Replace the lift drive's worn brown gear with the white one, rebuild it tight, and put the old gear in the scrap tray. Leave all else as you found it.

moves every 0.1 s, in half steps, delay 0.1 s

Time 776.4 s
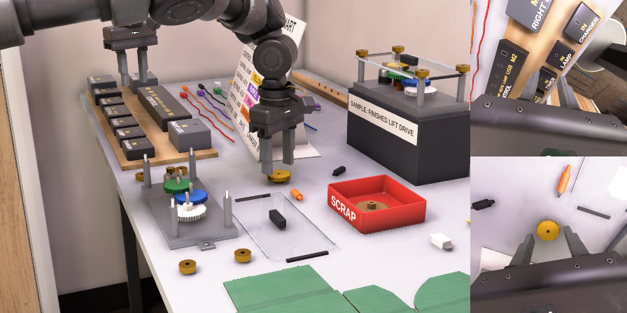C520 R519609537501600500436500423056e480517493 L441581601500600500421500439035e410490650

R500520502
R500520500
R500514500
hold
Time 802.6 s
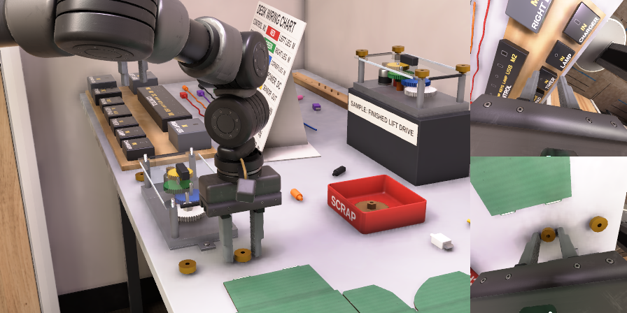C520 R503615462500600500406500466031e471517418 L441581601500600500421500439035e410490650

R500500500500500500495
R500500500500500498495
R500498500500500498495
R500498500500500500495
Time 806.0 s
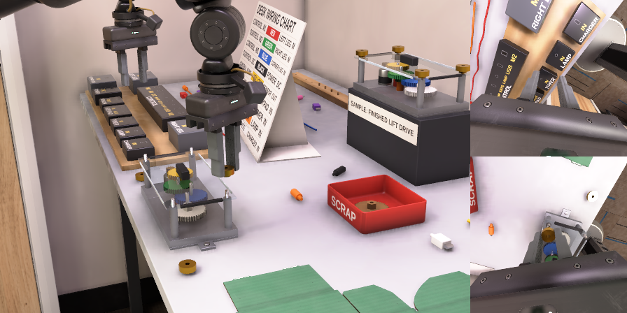C520 R497589481501600500435501424024e473500429 L441581601500600500421500439035e410491650

R500512500
R500512500
R500512500
R500512500
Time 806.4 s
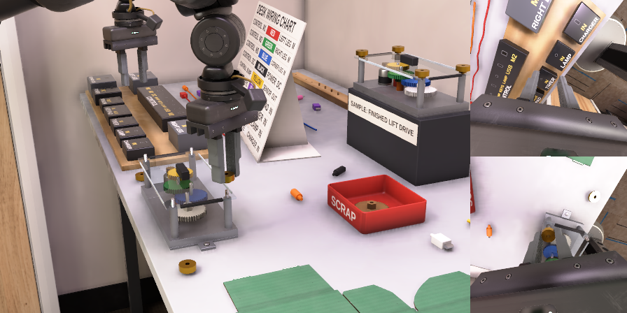C520 R497592481501600500435500424024e473501429 L441581601500600500421500439035e410491650

R500510500
R500510500
R500508500
R500506500
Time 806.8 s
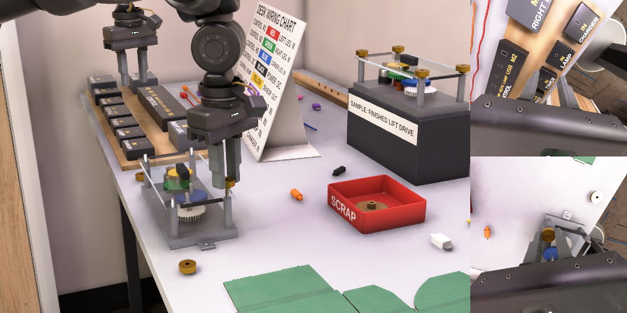C520 R497594481501600500435500424024e474503429 L441581601500600500421500439035e410491650

R500506500
R500506500
R500506500
R498506500
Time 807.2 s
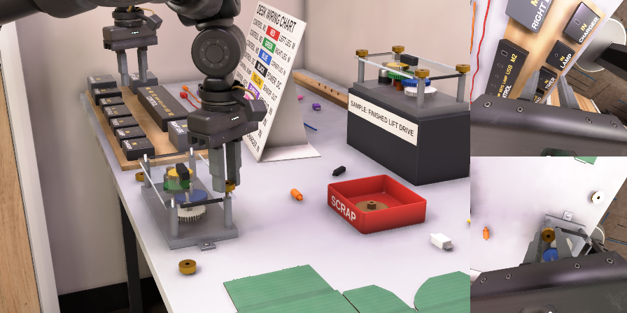C520 R497595481501600500435501424024e474504429 L441581601500600500421500439035e410491650

R498506500
R500506502
R500508502
R500500500
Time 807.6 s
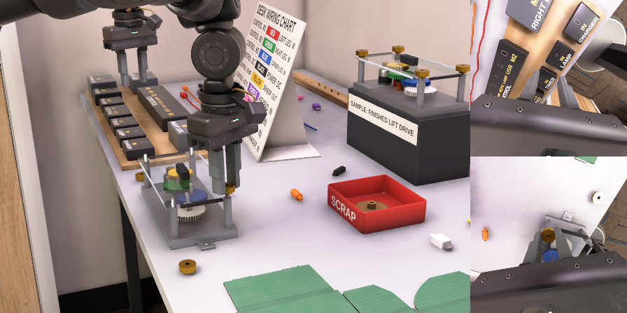C520 R497596481501600500435501424024e474504429 L441581601500600500421500439035e410491650

hold
hold
hold
hold
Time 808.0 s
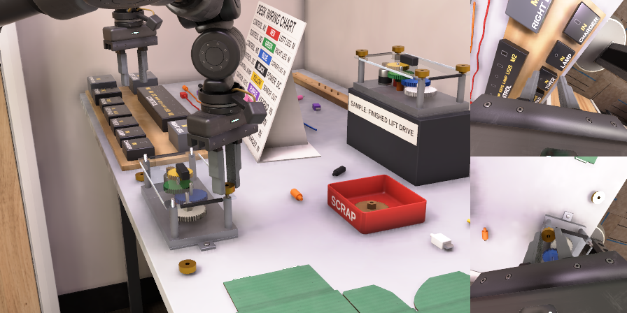C520 R497596481501600500435501424024e474504429 L441581601500600500421500439035e410491650

hold
R500500502500504500500
R500500502500524500500
R500502502500548500500
R500502502500574500500
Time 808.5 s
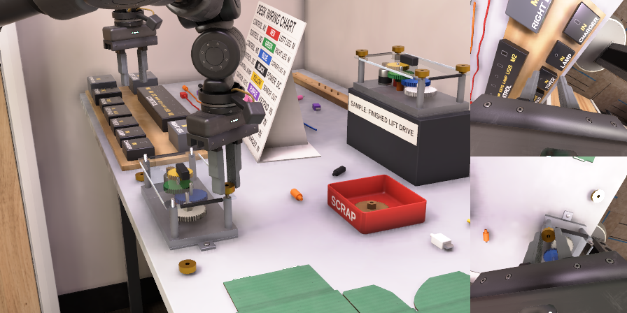C520 R497596481501600500431500428024e474505429 L441581601500600500421500439035e410491650

R498502502502592500500
R498502500502602500500
R498502500502608500500
R498502500502608500506
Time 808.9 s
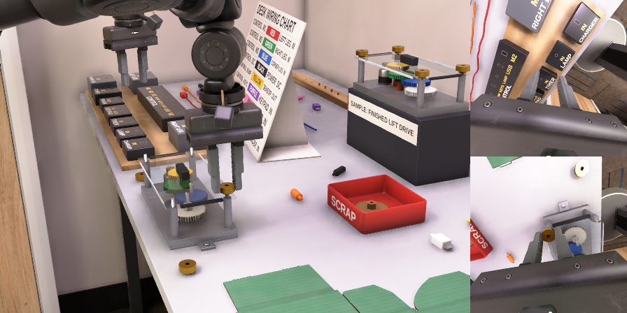C520 R497596481501600500402501480024e475507429 L441581601500600500421500439035e410491650

R498502500502604500500
R498502500500604500500
R496502500500602500500
R496502500502604500500
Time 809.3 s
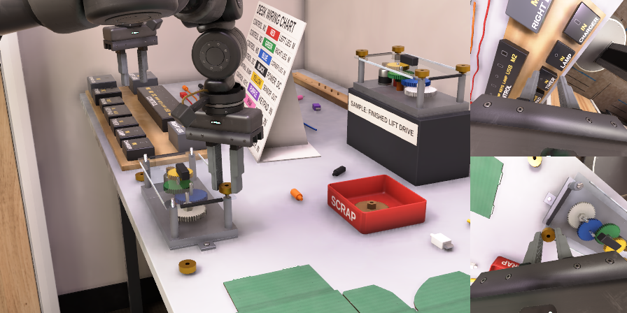C520 R497596481501600500415501552024e475510428 L441581601500600500421500439035e410491650

R496502500502608500500
R496502500502608502500
R496502502502606502500
R494502502500604502500
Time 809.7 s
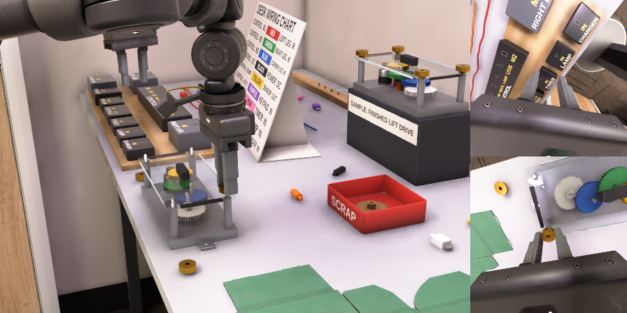C520 R497596481501600500482500598024e475513427 L441581601500600500421500439035e410491650

R494502502500602502500
R494502502502602500500
R494502502502604500500
R494502502502606502500
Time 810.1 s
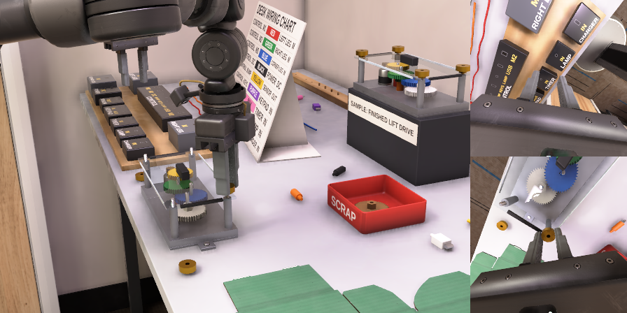C520 R497596481501600499545500590024e476514427 L441581601500600500421500439035e410491650

R494500504502606502500
R496502504502606502500
R496502504502604500500
R496502504502604500500
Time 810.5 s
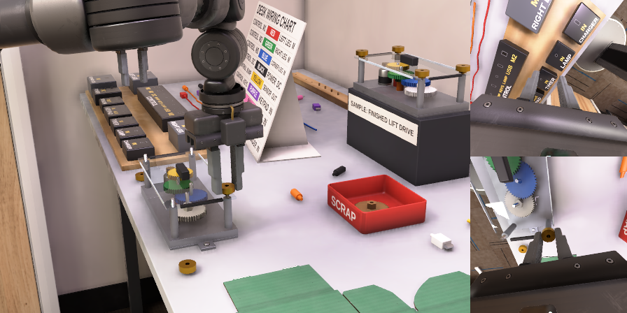C520 R497596481501600499594500535024e476517427 L441581601500600500421500439035e410491650

R496500504502604500500
R496500504502606500500
R496502504502606500500
R496502504502604500500
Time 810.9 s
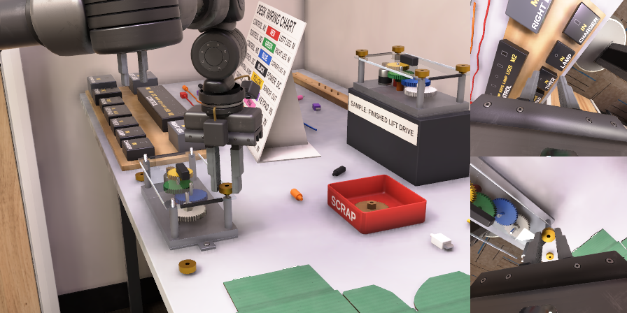C520 R497596481501600499593499462024e476517426 L441581601500600500421500439035e410491650

R498502504502600500500
R498502504502582500500
R498502504502562500500
R498502504502534500500
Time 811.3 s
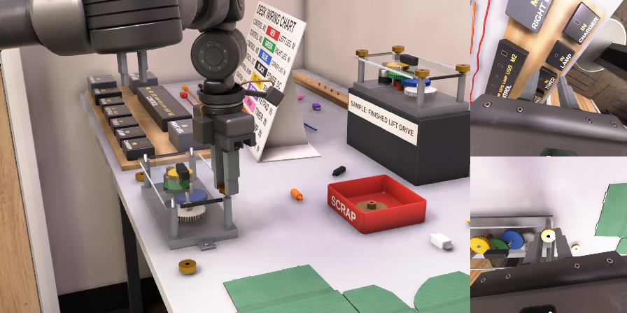C520 R497596481501600499543499410024e476517427 L441581601500600500421500439035e410491650

hold
hold
R500500500500500500500
hold
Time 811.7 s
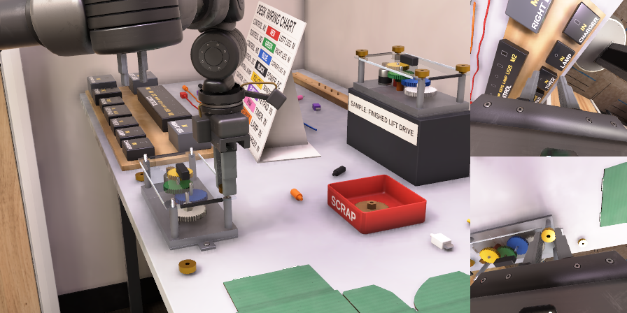C520 R497596481501600499534499406024e476517427 L441581601500600500421500439035e410491650

hold
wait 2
R500500502500500500514
R500500502500500500509
hold
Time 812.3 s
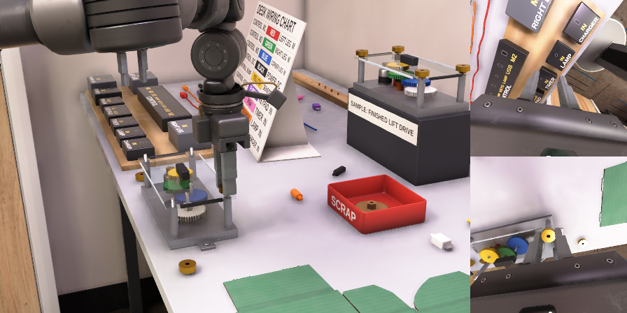C520 R497596481500600499534499406024e476517427 L441581601500600500421500439035e410491650

hold
hold
hold
R498500500502490500500
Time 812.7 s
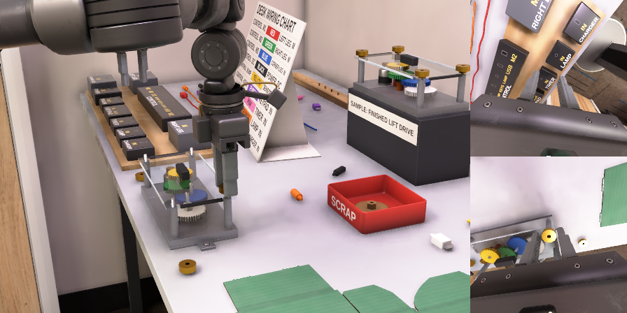C520 R497596481500600499534499406033e476517427 L441581601500600500421500439035e410491650

R498500500502468500500e496484498
R498500500500442500500e494458506
R498500500500414500500e493432515
R498498502500394500500e491432519
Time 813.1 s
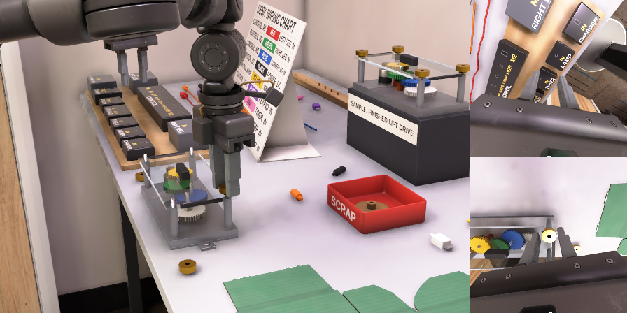C520 R496596481501600500560500420033e476513427 L441581601500600500421500439035e410491650

R500498500500388500500e493456513
R500500498498388500500e497480508
R500500498500388500500e498494502
R500500500500388500500
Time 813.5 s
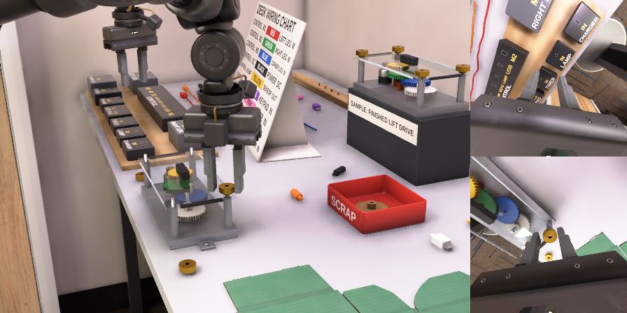C520 R496596481501600500599499486033e474504429 L441581601500600500421500439035e410491650

R500500500500386500500
R500498500498388500500
R500500500498388500500
R500500500500388500500
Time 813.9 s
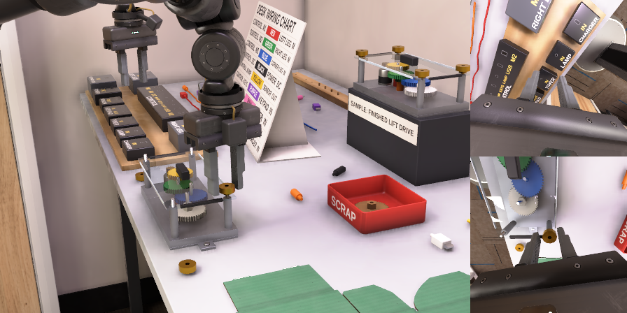C520 R496596481500600500578500562033e474503430 L441581601500600500421500439035e410491650

R500502500500388500500e498488504
R500500498500386500500e496484506
R500498500500386500500e500498500
R500498500500388500500e502508494
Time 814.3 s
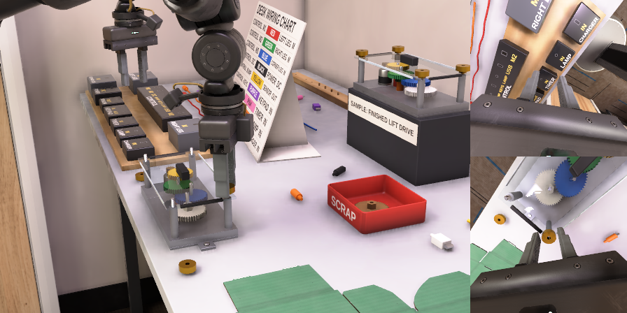C520 R497596481500600500509500600033e474501431 L441581601500600500421500439035e410491650

R500500500500388500500
R500502500500388500500
R500500500500386500500
R500498500500388500500e500504498
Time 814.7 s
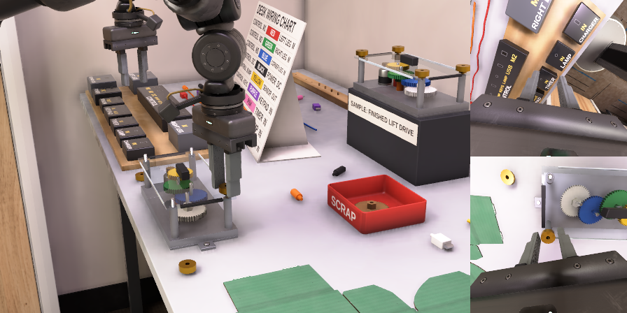C520 R497597481500600500434500575033e474502430 L441581601500600500421500439035e410490650

R500498500500388500500
R500500500500386500500
R500500500500386500500
R500500500500388500500
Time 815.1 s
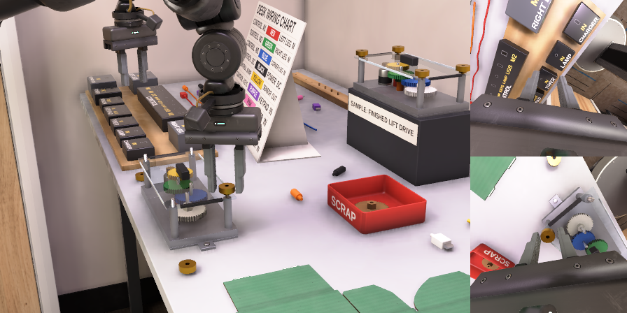C520 R497596481500600500400500495033e474501430 L441581601500600500421500439035e410490650

R500500500500388500500e500506498
R500500500500398500500e502506498
R500500500500418500500e500502500
R500500500500446500500
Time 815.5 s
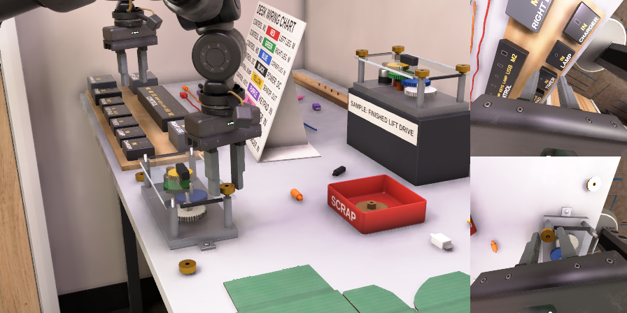C520 R497596481500600500427500431033e474502430 L441581601500600500421500439035e410490650

R498500500500474500500
hold
hold
R500500500500500500496
hold
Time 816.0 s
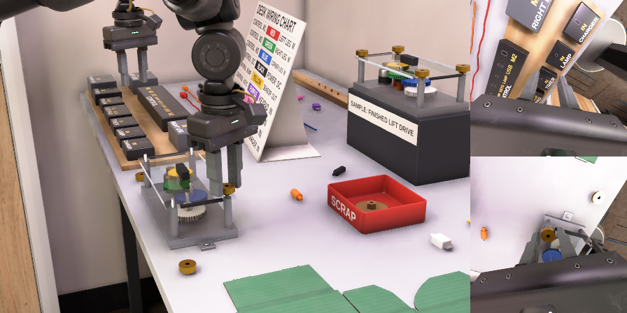C520 R496596481500600500436500423033e474502430 L441581601500600500421500439035e410491650

hold
R500500500500500500496
hold
R500500500500500500496
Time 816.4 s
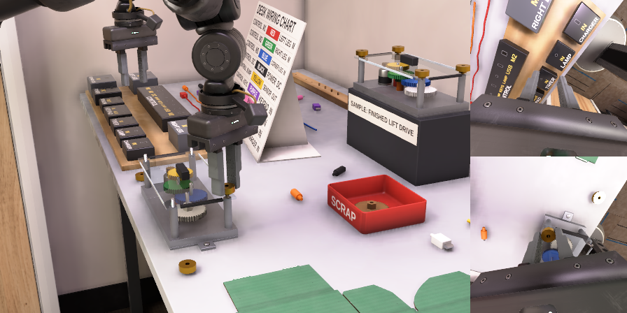C520 R497596481500600500436500423026e474502430 L441581601500600500421500439035e410491650

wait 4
R500500500500524500500
R500500500500550500500
R500500498500578500500
R498500498500598500500
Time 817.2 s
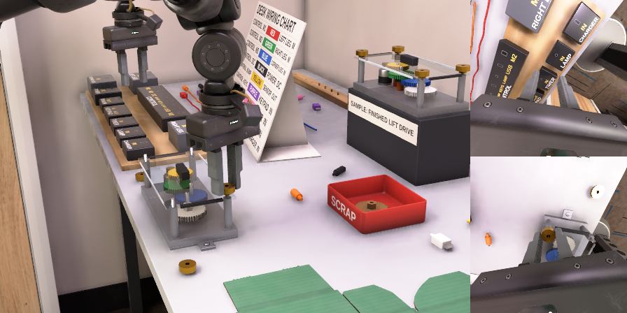C520 R497596481500600500424500435025e474502430 L441581601500600500421500439035e410491650

R498500498500610500500e502506498
R498500498500612500500
R498500498500612500500
R498500498500614500500
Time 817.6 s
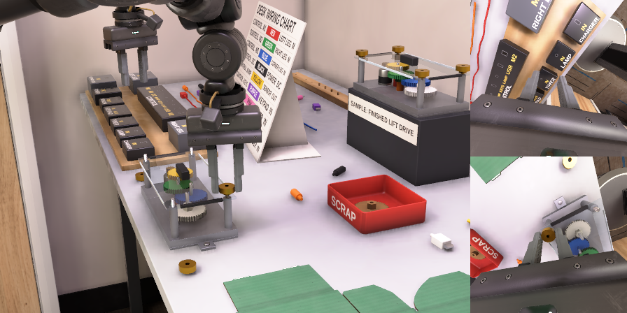C520 R497596482501600500401501513025e475505429 L441581601500600500421500439035e410491650

R496500498500614500500e500508496
R496500498500614500500e500506498
R496500498500614500500e502508498
R494500498500614500500e502504498
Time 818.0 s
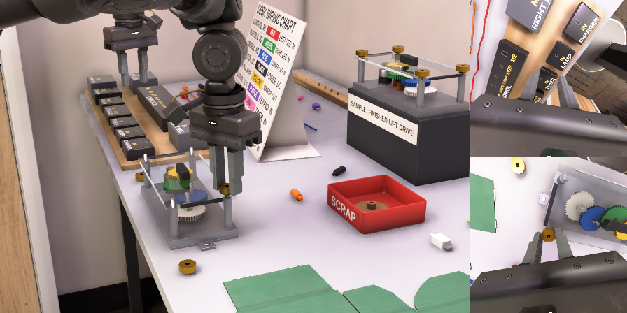C520 R497596481501600500433501574025e475506429 L441581601500600500421500439035e410491650

R494500498500612502500e498492502
R494500500500612502500e498492502
R494500500500612502500e500502500
R494500500502612500500e502508496
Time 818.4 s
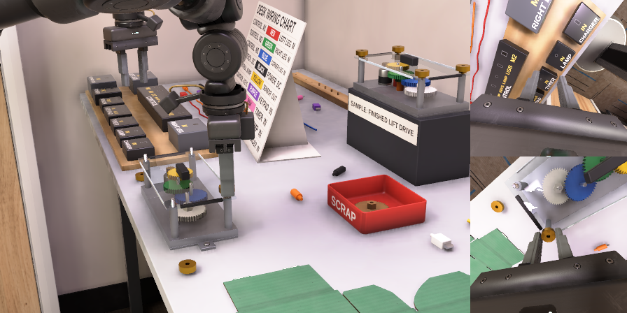C520 R497596481501600500507500600025e474506429 L441581601500600500421500439035e410491650

R494500500502612502500e502508496
R494500502502612502500e500494502
R496500502500612502500e498492504
R496500502500612500500e500500502
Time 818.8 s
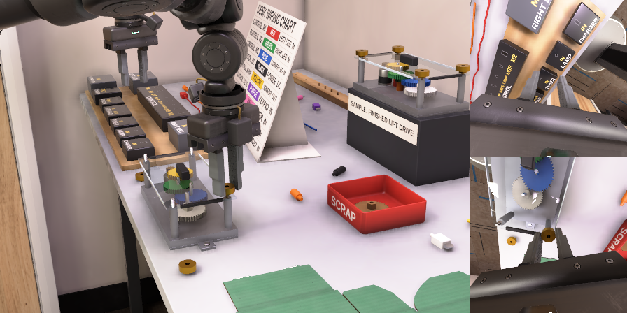C520 R497596481501600500577499564025e475506428 L441581601500600500421500439035e410490650

R496500502502612500500e502508498
R496500502502612500500e502508496
R498500504502614500500e500498502
R498500504502612502500e498492504
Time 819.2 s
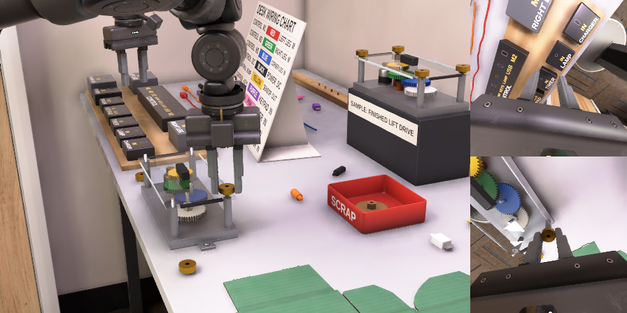C520 R497597481501600499599499489025e475507428 L441581601500600500421500439035e410490650

R498500504502612500500e498496502
R498500502502610500500e500506498
R500500502502590500500e502508496
R500500502502568500500e502506498
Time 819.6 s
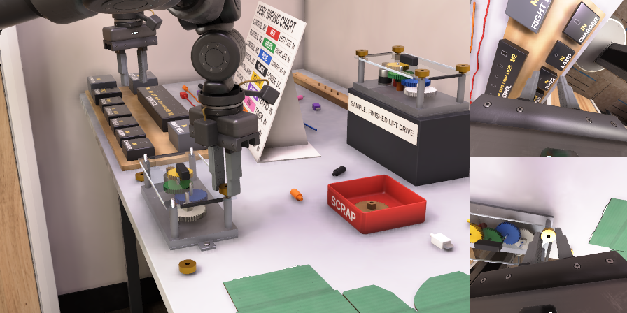C520 R497597481501600499562499421025e475506429 L441581601500600500421500439035e410491650

R500500502502536500500
hold
R500500502500502500500
hold
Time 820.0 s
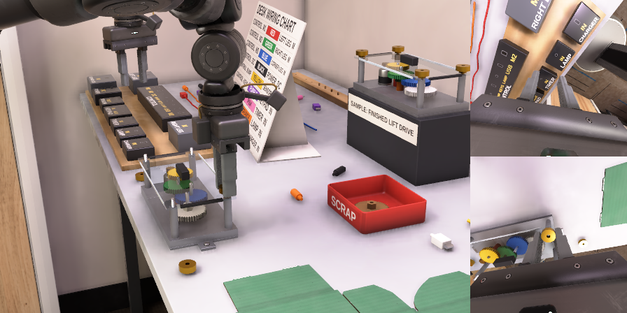C520 R497597481500600500535500406025e475507428 L441581601500600500421500439035e410490650

hold
R500500502500500500514
R500500502500500500507
hold
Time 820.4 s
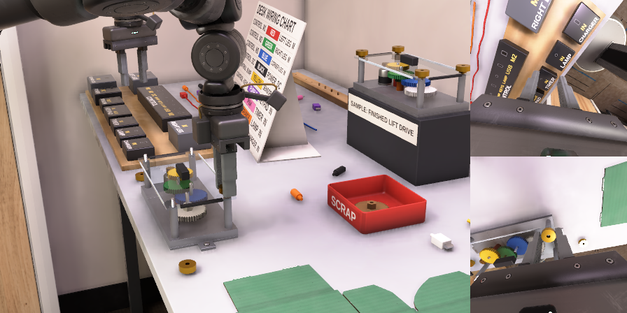C520 R497597481500600500534499406034e475507429 L441581601500600500421500439035e410490650

hold
R500498498500496500500
R500498498500478500500
R498500500500454500500
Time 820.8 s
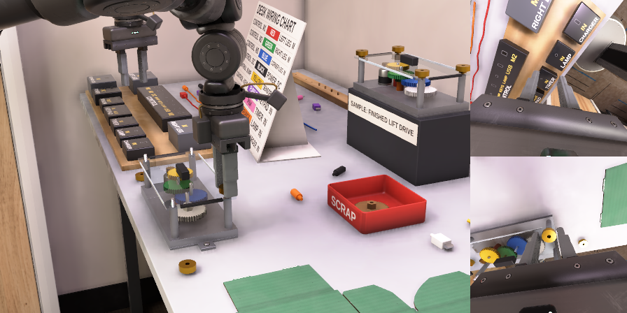C520 R497596481500600500540499408032e475507429 L441581601500600500421500439035e410490650

R498500502500424500500
R500500500500400500500e498490502
R500500500500390500500e496488504
R500500500500386500500e498488504
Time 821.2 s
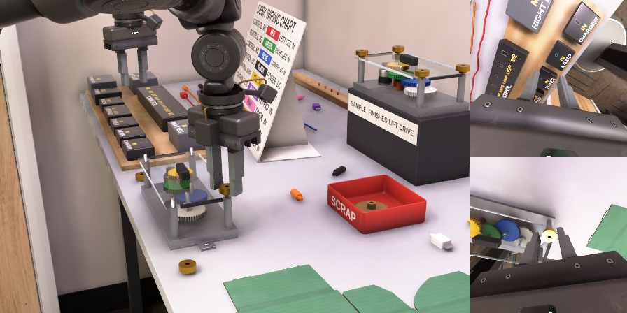C520 R497597481500600500581500442032e475506429 L441581601500600500421500439035e410490650

R500500500500388500500e498490504
R500498500500388500500e498488504
R498500498498388500500e498490504
R500498500498388500500e498490506
